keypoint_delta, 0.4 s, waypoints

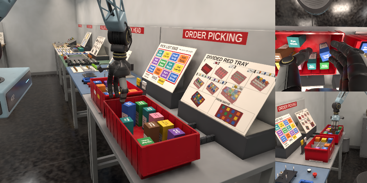R -77 319 894, -1 100 4, -38 -4 92, 56, tips 0 -41 176, 30 38 179, 0 39 178, -30 39 178. Base. Camera 508, 1 31 95, 100 -2 0

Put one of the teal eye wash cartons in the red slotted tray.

R540515403498499503502500495t500500500i500500500m500500500r500500500
